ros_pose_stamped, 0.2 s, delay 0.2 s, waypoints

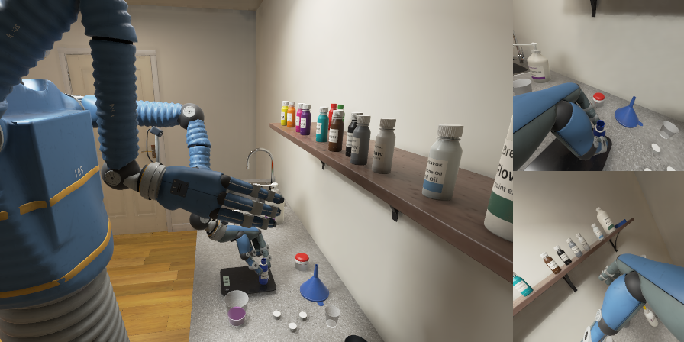R 649 -245 515, 81 43 -41, 50 -86 8, 154, tips 26 -17 196, 37 167 199, 7 168 200, -22 168 194. L 739 24 101, 42 -44 -79, -72 -69 0, 15, tips 27 -45 198, 29 -100 200, 11 -72 102, -18 -69 90. Camera 553 -909 781, 16 94 -29, 99 -17 0
right_pose: {position: {x: 0.6491, y: -0.2451, z: 0.5150}, orientation: {x: -0.803, y: -0.242, z: -0.535, w: 0.108}}
right_gripper: {position: 0.1536}
right_thumb: {thumb_x: 0.0263, thumb_y: -0.0172, thumb_z: 0.1964}
right_index: {index_x: 0.0371, index_y: 0.1670, index_z: 0.1985}
right_middle: {middle_x: 0.0070, middle_y: 0.1678, middle_z: 0.1996}
right_ring: {ring_x: -0.0221, ring_y: 0.1684, ring_z: 0.1937}
left_pose: {position: {x: 0.7395, y: 0.0240, z: 0.1010}, orientation: {x: 0.871, y: -0.371, z: 0.297, w: 0.125}}
left_gripper: {position: 0.0153}
left_thumb: {thumb_x: 0.0274, thumb_y: -0.0445, thumb_z: 0.1976}
left_index: {index_x: 0.0288, index_y: -0.0996, index_z: 0.2000}
left_middle: {middle_x: 0.0113, middle_y: -0.0718, middle_z: 0.1017}
left_ring: {ring_x: -0.0184, ring_y: -0.0686, ring_z: 0.0898}

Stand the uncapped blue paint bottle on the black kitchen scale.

right_pose: {position: {x: 0.6496, y: -0.2443, z: 0.5149}, orientation: {x: -0.802, y: -0.242, z: -0.535, w: 0.108}}
left_pose: {position: {x: 0.7409, y: 0.0267, z: 0.1010}, orientation: {x: 0.872, y: -0.370, z: 0.295, w: 0.124}}
left_gripper: {position: 0.0000}
left_thumb: {thumb_x: 0.0279, thumb_y: -0.0525, thumb_z: 0.1959}
left_index: {index_x: 0.0298, index_y: -0.0930, index_z: 0.1981}
left_middle: {middle_x: 0.0112, middle_y: -0.0712, middle_z: 0.1020}
left_ring: {ring_x: -0.0183, ring_y: -0.0678, ring_z: 0.0905}
